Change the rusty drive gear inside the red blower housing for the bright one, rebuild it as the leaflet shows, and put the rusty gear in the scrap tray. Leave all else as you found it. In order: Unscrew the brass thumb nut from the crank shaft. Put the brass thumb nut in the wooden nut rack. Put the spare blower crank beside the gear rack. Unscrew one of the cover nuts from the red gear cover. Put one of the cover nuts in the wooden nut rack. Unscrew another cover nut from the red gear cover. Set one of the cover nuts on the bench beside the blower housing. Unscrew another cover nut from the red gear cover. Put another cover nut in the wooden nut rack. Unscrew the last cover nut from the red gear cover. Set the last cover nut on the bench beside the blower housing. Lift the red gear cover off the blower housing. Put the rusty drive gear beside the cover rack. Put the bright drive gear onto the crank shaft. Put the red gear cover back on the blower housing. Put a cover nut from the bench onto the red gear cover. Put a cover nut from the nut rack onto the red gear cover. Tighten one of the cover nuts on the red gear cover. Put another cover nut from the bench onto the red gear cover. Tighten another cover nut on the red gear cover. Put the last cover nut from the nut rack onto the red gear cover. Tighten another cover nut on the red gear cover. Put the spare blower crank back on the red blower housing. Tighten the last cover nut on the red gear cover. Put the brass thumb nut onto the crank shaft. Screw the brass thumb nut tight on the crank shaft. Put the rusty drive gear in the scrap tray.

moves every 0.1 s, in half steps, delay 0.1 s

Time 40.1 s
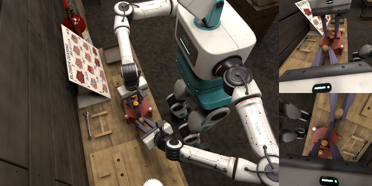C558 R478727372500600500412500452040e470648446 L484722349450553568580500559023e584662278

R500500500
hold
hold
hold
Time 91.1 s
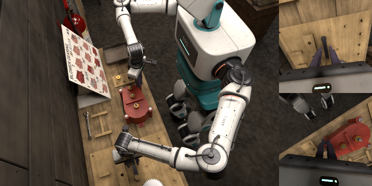C558 R482734407500600500472500404012e466661480 L474746304501600494597500524032e542658285

R500500500500388500500 L508432510503582494500e515472495
R500500500500388500500 L515440517503596496500e520476493
R500500500500388500500 L529454532505602497500e526482491
R500500500500388500500 L539464542505602495500e526486491
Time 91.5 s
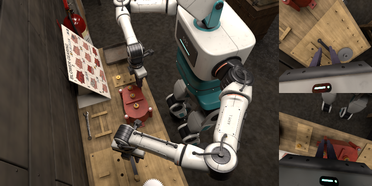C558 R482734407500600500553500415012e466660480 L477731307500600496592498461032e545652284

R500500500500388500500 L548474550503602496500
R500500500500388500500 L553480555503602496500
R500500500500388500500 L554482559503602496500
R500500500500388500500 L554484559505602497500e517496495
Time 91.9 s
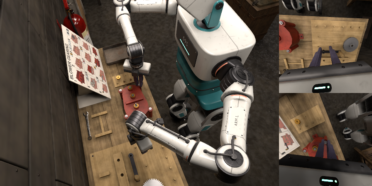C558 R482733407500600500599500484012e466660480 L488726318500600497537497407032e551650282

R500500500500388500500 L550484556504598499500e515494497
R500500500500388500500 L547486552502590498500e511492498
R500500500500388500500 L539488542502574498500
R500500500500388498500e501490496 L529492530502554498500
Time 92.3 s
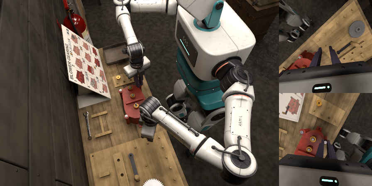C558 R482733407500600500577500563012e466659480 L498722330499600499468498405032e555649281

R500500500500388500500 L515496515502528498500
R500500500500388500500
R500500500500388500500 L500500502
R502500500500388500500
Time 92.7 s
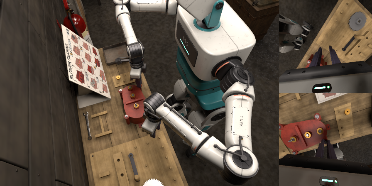C558 R482733407500600500503500600012e466658480 L501722333500600500451500413032e555649281

R502500500502388500500
R502500500502388500500
R500500500500388500500
R500500500500388500500
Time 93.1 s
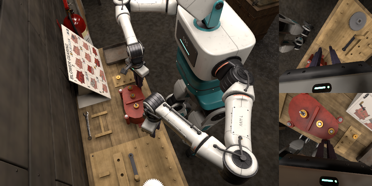C558 R482733407500600500427500569012e466658479 L501722333500600500451500413032e555649281

R500500500500388500500e500492498
R500500500500396500500
R500500500500436500500
R500500500500478500500
